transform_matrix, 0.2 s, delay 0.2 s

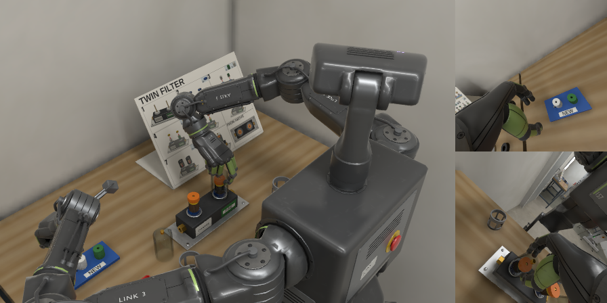R 460 -131 956, 0 1 -100, -99 -13 0, 42, tips 16 18 124, 24 75 125, 6 74 125, -10 40 59, -21 40 54. L 528 306 970, 0 0 -100, -99 -17 0, 47, tips 15 -16 124, 24 -78 125, 6 -77 125, -10 -40 66, -22 -39 60. Base. Camera -261 610 1862, 53 -57 -62, -73 -69 1
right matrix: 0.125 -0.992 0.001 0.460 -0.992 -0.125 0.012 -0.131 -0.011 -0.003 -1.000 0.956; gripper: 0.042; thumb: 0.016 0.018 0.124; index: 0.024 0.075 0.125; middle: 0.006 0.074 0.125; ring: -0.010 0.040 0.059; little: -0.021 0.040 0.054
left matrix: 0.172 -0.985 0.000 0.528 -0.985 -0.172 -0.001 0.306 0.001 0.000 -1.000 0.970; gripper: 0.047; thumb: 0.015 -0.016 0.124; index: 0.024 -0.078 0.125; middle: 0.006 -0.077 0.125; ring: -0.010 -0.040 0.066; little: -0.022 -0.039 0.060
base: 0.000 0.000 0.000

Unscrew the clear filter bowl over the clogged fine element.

right matrix: 0.857 -0.515 0.001 0.460 -0.515 -0.857 0.002 -0.131 0.000 -0.002 -1.000 0.956; gripper: 0.028; thumb: 0.015 0.034 0.121; index: 0.023 0.065 0.123; middle: 0.006 0.067 0.123; ring: -0.010 0.041 0.057; little: -0.021 0.041 0.052
left matrix: 0.171 -0.985 0.000 0.527 -0.985 -0.171 -0.001 0.305 0.001 0.000 -1.000 0.970; ring: -0.010 -0.040 0.067; little: -0.021 -0.039 0.059
